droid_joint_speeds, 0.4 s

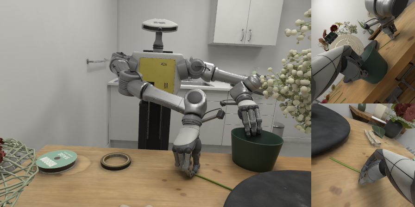R joints 84 1 -80 48 46 -76 112, 807 131 3, 14 20 -97, 80 -59 0, 0, tips 19 44 122, 19 60 123, 7 47 76, -11 44 68. L joints 23 77 -18 117 -145 44 -143, 641 365 83, 54 10 -84, -83 26 -50, 1, tips 17 -39 135, 25 -57 136, 6 -56 135, -11 -62 132. Torso joints 690. Camera 1363 8 345, -97 0 -23, -1 100 5

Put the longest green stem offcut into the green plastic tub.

[0.00, 0.06, 0.03, 0.13, -0.02, -0.06, 0.03, 1.00, -0.002, 0.003, 0.000, 0.000, 0.000, 0.000, 0.000, 0.003, -0.009, 0.000, 0.003, -0.006, 0.00, 0.00, 0.00, 0.00, 0.00, 0.00, 0.00, 1.00, 0.000, 0.000, 0.000, 0.000, 0.000, 0.000, 0.000, 0.000, 0.000, 0.000, 0.000, 0.000, 0.000]
